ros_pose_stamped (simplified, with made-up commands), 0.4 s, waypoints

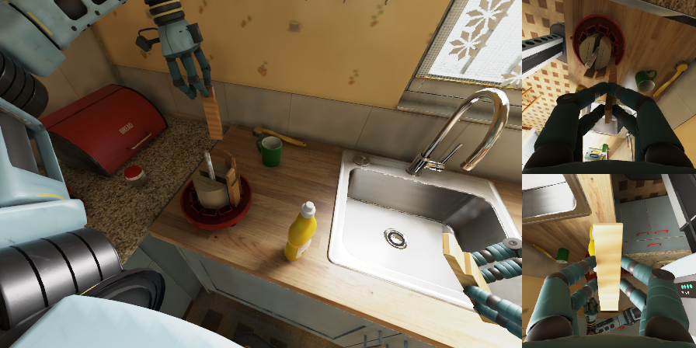R 330 -172 1198, 0 71 -71, -100 1 0, 25, tips 19 -21 131, 19 20 131, -19 21 131, -19 -21 131. L 469 399 1269, 2 -23 -97, 93 37 -7, 0, tips 19 2 130, 19 -7 131, -19 -10 131, -19 10 131. Base. Head 29 47. Camera 123 39 1492, 60 33 -73, 49 -87 0
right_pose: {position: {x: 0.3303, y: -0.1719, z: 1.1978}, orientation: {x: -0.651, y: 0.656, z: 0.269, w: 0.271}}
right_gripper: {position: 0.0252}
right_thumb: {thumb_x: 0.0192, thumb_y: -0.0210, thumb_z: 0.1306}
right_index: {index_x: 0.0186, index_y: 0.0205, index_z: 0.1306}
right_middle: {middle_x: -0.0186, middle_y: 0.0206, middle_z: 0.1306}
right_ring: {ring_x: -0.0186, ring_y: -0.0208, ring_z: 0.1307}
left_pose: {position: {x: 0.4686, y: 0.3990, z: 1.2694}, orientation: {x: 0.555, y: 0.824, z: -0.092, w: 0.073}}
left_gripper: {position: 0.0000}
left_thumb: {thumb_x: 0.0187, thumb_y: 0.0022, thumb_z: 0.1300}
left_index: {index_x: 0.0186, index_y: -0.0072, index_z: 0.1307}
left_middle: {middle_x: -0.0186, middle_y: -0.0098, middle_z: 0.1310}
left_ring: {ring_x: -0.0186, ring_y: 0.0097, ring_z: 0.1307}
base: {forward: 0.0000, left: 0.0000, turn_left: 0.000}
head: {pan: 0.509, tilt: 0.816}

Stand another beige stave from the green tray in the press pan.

right_pose: {position: {x: 0.3298, y: -0.1716, z: 1.1981}, orientation: {x: -0.651, y: 0.655, z: 0.270, w: 0.271}}
right_gripper: {position: 0.0102}
right_thumb: {thumb_x: 0.0193, thumb_y: 0.0014, thumb_z: 0.1223}
right_index: {index_x: 0.0176, index_y: -0.0163, index_z: 0.1088}
right_middle: {middle_x: -0.0186, middle_y: -0.0160, middle_z: 0.1098}
right_ring: {ring_x: -0.0196, ring_y: 0.0155, ring_z: 0.1116}
left_pose: {position: {x: 0.4680, y: 0.4102, z: 1.1340}, orientation: {x: 0.548, y: 0.829, z: -0.086, w: 0.071}}
left_thumb: {thumb_x: 0.0180, thumb_y: -0.0201, thumb_z: 0.1152}
left_index: {index_x: 0.0186, index_y: 0.0262, index_z: 0.1062}
left_middle: {middle_x: -0.0186, middle_y: 0.0252, middle_z: 0.1064}
left_ring: {ring_x: -0.0186, ring_y: -0.0250, ring_z: 0.1060}
